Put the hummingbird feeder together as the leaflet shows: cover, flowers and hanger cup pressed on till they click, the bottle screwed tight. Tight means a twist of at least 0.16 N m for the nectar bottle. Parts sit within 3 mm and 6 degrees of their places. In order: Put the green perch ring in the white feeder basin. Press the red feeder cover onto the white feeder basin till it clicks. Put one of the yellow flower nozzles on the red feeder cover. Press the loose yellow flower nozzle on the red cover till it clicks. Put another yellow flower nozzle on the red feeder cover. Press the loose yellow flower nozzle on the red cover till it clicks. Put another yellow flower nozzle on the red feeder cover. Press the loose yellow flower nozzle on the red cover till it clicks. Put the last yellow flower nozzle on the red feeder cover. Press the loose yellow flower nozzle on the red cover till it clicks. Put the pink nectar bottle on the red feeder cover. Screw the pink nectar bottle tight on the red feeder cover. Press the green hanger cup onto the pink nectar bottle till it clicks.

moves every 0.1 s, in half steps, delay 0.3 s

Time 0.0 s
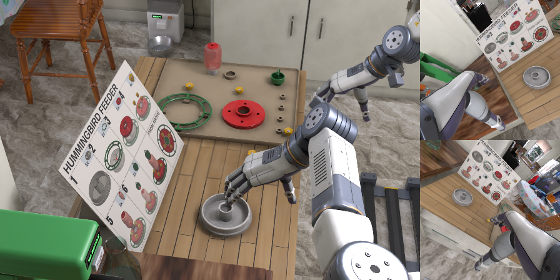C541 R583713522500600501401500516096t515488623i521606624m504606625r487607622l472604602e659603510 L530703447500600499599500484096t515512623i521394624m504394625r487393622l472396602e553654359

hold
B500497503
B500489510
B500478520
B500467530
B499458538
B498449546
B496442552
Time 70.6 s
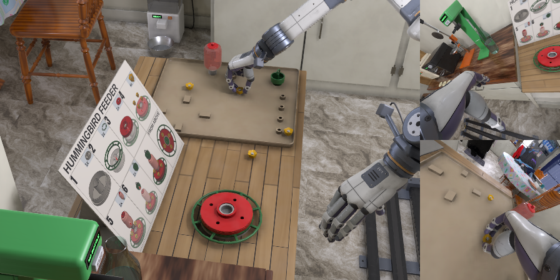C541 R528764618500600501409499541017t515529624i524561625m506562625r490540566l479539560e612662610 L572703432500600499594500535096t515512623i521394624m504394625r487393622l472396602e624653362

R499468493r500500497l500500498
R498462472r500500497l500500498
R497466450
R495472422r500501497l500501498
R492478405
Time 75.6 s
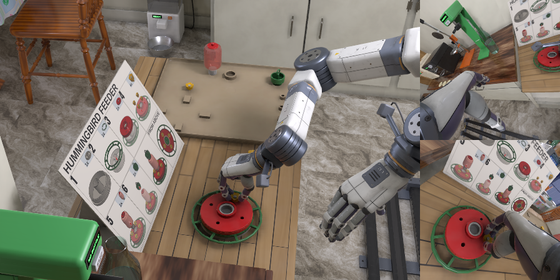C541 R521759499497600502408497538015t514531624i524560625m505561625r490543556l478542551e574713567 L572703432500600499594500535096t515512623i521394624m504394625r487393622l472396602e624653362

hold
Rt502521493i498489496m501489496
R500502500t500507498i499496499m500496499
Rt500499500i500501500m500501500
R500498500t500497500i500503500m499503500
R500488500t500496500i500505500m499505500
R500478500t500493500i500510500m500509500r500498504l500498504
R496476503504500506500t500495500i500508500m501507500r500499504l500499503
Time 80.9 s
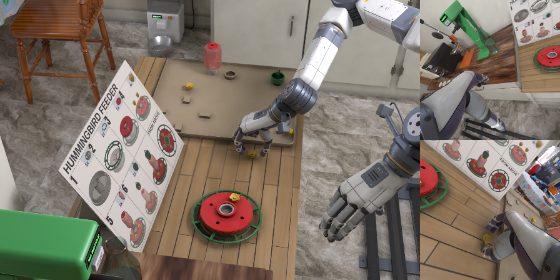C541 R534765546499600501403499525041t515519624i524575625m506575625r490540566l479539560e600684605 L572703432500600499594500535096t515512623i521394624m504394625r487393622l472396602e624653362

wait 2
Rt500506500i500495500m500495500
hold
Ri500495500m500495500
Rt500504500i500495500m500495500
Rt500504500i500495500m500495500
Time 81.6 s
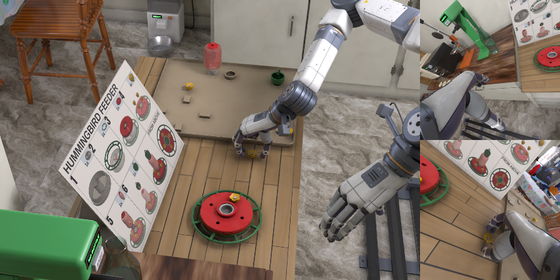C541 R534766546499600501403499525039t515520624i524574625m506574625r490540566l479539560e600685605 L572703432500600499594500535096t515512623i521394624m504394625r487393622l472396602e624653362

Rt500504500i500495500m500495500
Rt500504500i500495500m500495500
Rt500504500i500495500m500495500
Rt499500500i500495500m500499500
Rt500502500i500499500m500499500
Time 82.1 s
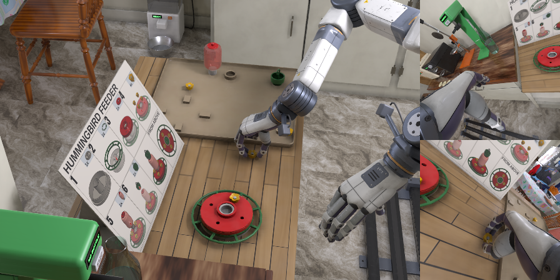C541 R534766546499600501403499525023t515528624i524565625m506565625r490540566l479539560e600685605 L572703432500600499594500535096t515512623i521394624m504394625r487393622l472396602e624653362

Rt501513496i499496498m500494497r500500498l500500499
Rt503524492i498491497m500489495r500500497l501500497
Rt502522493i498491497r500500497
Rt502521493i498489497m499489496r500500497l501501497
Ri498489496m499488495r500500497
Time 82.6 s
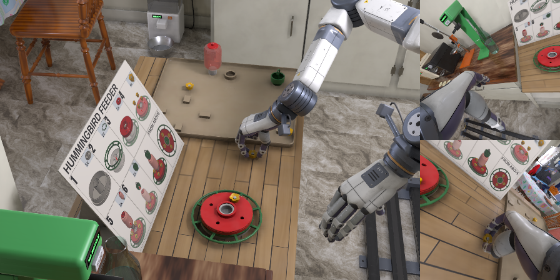C541 R534766546499600501403499525018t515529625i524562625m506563626r490540566l479539559e600685605 L572703432500600499594500535096t515512623i521394624m504394625r487393622l472396602e624653362

Rt502522492r500500497l500500498
Ri498489496r500500497l500500498
Rt502523492l500500498
Rt503524491i498489496r500501497l500501498
R501490498i498488496m499488495l500501498
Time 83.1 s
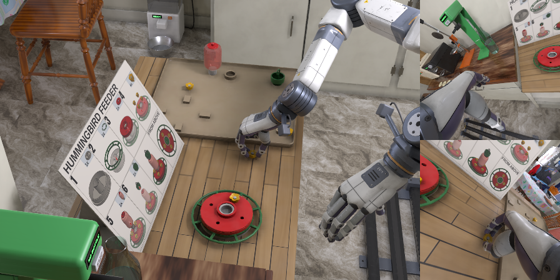C541 R534766546499600501403499525016t515531624i524561625m506562625r490540561l479540555e600685605 L572703432500600499594500535096t515512623i521394624m504394625r487393622l472396602e624653362

R501476498t503525491
R495462487t503525490m500487494r499501499l500501499
R489458468i498487495l500501499
R479460443
R469468421500498500500t503526490i497487495r500501499e451552459
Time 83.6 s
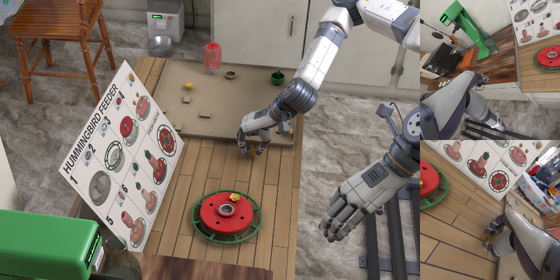C541 R534763546499600501403499525015t515531624i524561625m505562625r490541557l478541552e600684605 L572703432500600499594500535096t515512623i521394624m504394625r487393622l472396602e624653362

R465472407m499486494e440560445
R462474404t503527489i497487495r500501499e436560434
R464476400502498501500e434556424
R465478401t503528489i497486495m499486493
R464480400
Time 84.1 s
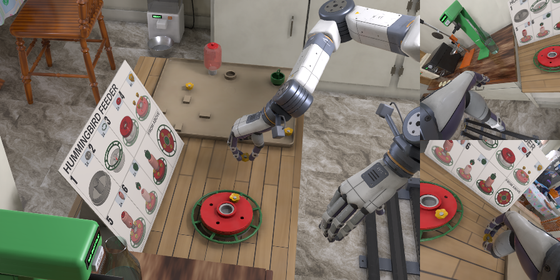C541 R527754528499600501403499524016t515531624i524561625m506562625r490542556l478542551e591693598 L572703432500600499594500535096t515512623i521394624m504394625r487393622l472396602e624653362

R461482401499498502500
R463486402
R465490403
R468496409500498500500
R473504423
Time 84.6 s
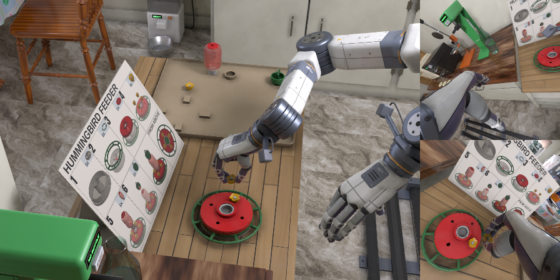C541 R518749504499600501403499523015t515531624i523561625m506562625r490543556l478542551e575705576 L572703432500600499594500535096t515512623i521394624m504394625r487393622l472396602e624653362

R479516441e480506444
R487530467
R494536486
R499530497
R500518500
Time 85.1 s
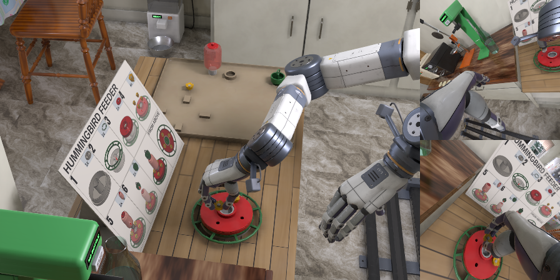C541 R510750482499600502402499521015t515531624i523561625m506562625r490543556l478542551e566710554 L572704432500600499594500535096t515512623i521394624m504394625r487393622l472396602e624653362

R500508500
hold
hold
hold
R502504501
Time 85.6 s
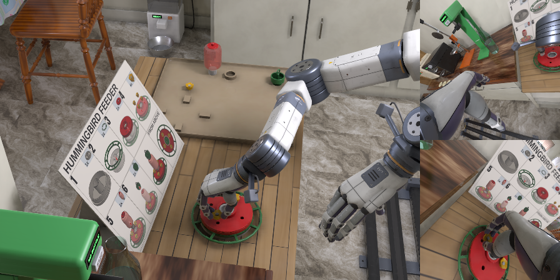C541 R510755481499600501402498522015t515531624i523561625m506562625r490543556l478542551e567712552 L572703432500600499594500535096t515512623i521394624m504394625r487393622l472396602e624653362

R503508499501500503500
R501510498
R501512498
R501512498
R501512498
R500510500
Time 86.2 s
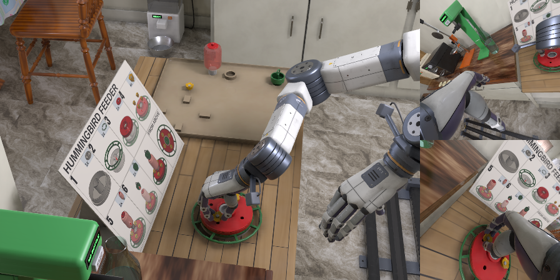C541 R510757481497600502402497522015t515531624i523561625m506562625r490543556l478542551e567712552 L572703432500600499594500535096t515512623i521394624m504394625r487393622l472396602e624653362

R499512502
R499514502
R499516502
hold
R497502501500500500500
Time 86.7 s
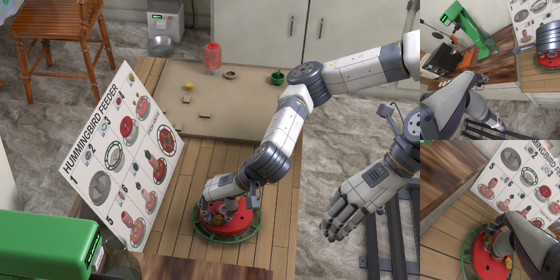C541 R510759481497600502402497521015t515531624i523561625m506561625r490543556l478542551e568714552 L572703432500600499594500535096t515512623i521394624m504394625r487393622l472396602e624653362

R499500502
hold
hold
hold
hold
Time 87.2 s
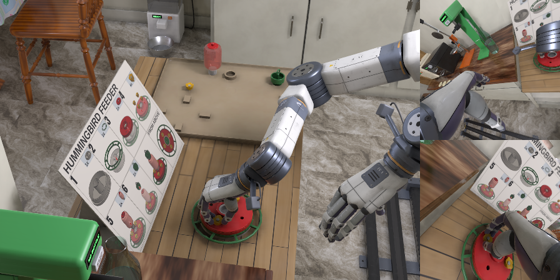C541 R510759481497600501402497521015t515531624i523561625m506561625r490543556l478542551e568714552 L572703432500600499594500535096t515512623i521394624m504394625r487393622l472396602e624653362

Rt502524491i498488495m500489495
R500502500t500510497i499495498m500495498
Rt500499500i500501500m500501500
R500498500t500497500i500503500m500503500
R500488500t500496500i500504500m500504500
R500478500t500493500i500508500m500508500r500500503l500499503
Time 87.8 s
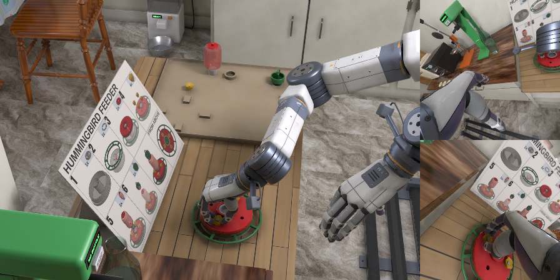C541 R510759481497600501402497522016t515531624i523561625m506562625r490543556l478542551e568714552 L572703432500600499594500535096t515512623i521394624m504394625r487393622l472396602e624653362

R496472500501500507500r500499504
R490474502503500512500t500497500i500504500m500504500r500498507l501498506
R480482506504500515500l500499503
R472494507504500515500r500500503l500500503
R478508505r500500502l500500502
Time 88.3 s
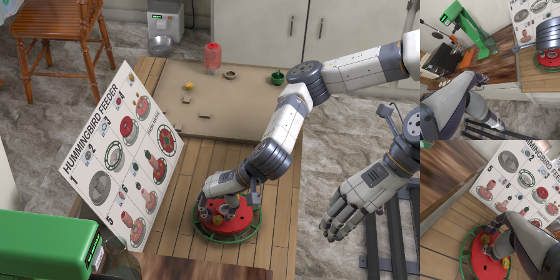C541 R510756481495600502402495522032t515523624i523570625m506570625r490542558l478541553e567713552 L572703432500600499594500535096t515512623i521394624m504394625r487393622l472396602e624653362

R488518501r500500502
R496526500
R500528500r500500502l501500501
R501526503
hold
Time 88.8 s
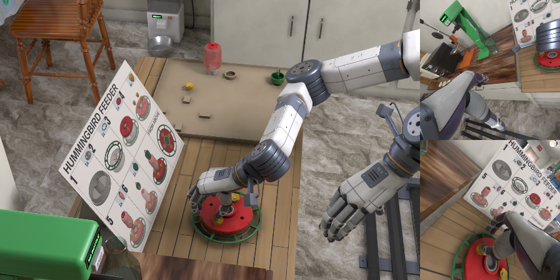C541 R504755482486599504403486521033t515523624i523571625m506571625r490541564l478540558e567713552 L572703432500600499594500535096t515512623i521394624m504394625r487393622l472396602e624653362

R498510504t500497501l500499501
R499500502
R497492501
R500486500t499497501
R502486501
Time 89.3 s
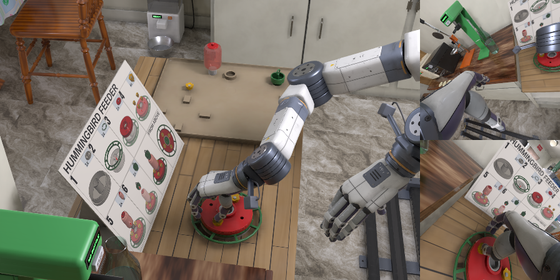C541 R504757482486599503403486521031t515525623i523571625m506571625r490541566l479540559e568714552 L573703432500600499594501535096t515512623i521394624m504394625r487393622l472396602e624653362

Rt500501500
hold
R498500499
hold
hold
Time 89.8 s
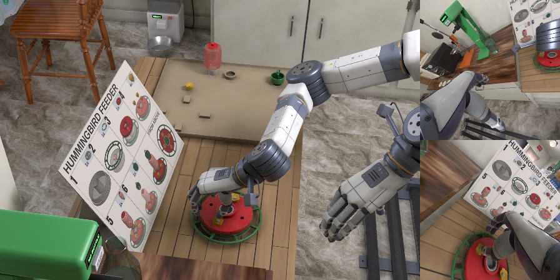C541 R505754482486599504403486521035t515521625i523571625m506571625r490541566l478539560e567713552 L572703432500600499594500535096t515512623i521394624m504394625r487393622l472396602e624653362

R499484506t500496500i500504500m501504500e496488509
R498472519e496480518
R494468548500502500500e502478541
R491476578499506497500m500501500e513478562
R490482599499506497500
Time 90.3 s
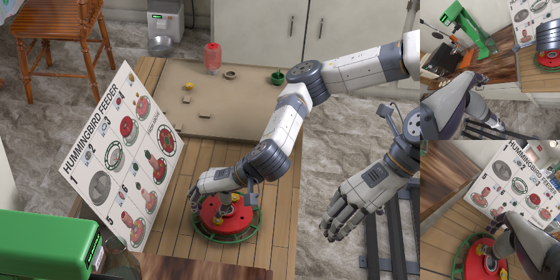C541 R504753482486599504403486521035t515522625i523572625m506572625r490541566l478539560e567712553 L572703432500600499594500535096t515512623i521394624m504394625r487393622l472396602e624653362

R487488609500506496500
R487494614500506496500
R488496612499506497500
R488498612499508497500
R487498614499508497500e537462567
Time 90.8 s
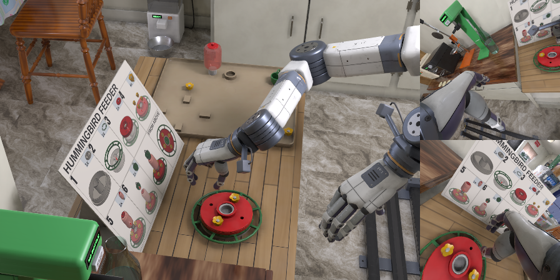C541 R502747503488599504404487525041t515519624i523575625m507575625r490541566l478539560e571706569 L572703432500600499594500535096t515512623i521394624m504394625r487393622l472396602e624653362

R488500612499506497500
R486500611499506497500
R486500613499508497500
R487500614499508497500
R489500615499506497500
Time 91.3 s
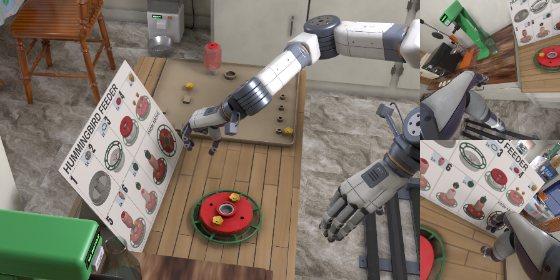C541 R499747532491599504405490531041t515519624i523575625m507575625r490541566l478539560e581698587 L572703432500600499594500535096t515512623i521394624m504394625r487393622l472396602e624653362

R490500613499506497500
R487500614499508497500
R487500614497508496500
R488502612497506496500
R488504612499506497500
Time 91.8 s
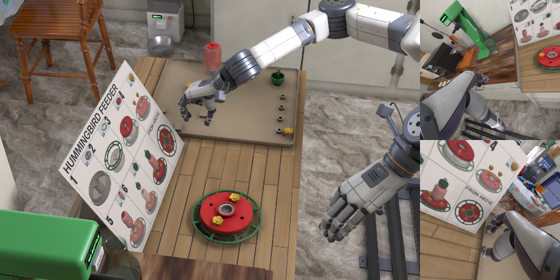C541 R496747562494600504407493537041t515519624i523575625m507575625r490541566l478539560e591689598 L572703432500600499594500535096t515512623i521394624m504394625r487393622l472396602e624653362

R486504613501508498500
R486506611501508498500
R487510609499506497500
R490512608499506497500
R490514599498506499500e486506491
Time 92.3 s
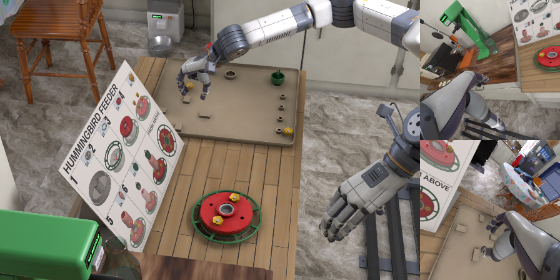C541 R493747589497600502409496542041t515519624i523575625m507575625r490541566l478539560e595684602 L572703432500600499594500535096t515512623i521394624m504394625r487393622l472396602e624653362

R489516583500506500500
R491524560500504500500
R494534535501504498500
R497534516
R497524505
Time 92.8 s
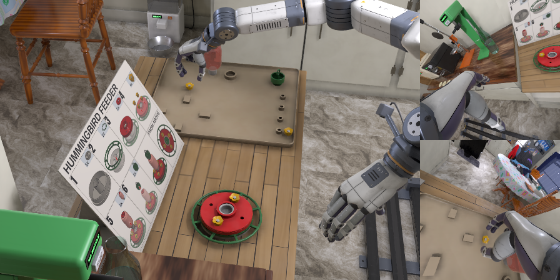C541 R490751618499600501412499548041t515519624i523575625m507575625r490541566l478539560e593686600 L572703433500600499594500535096t515512623i521394624m504394625r487393622l472396602e624653362

R499514502
R500506500
hold
hold
hold
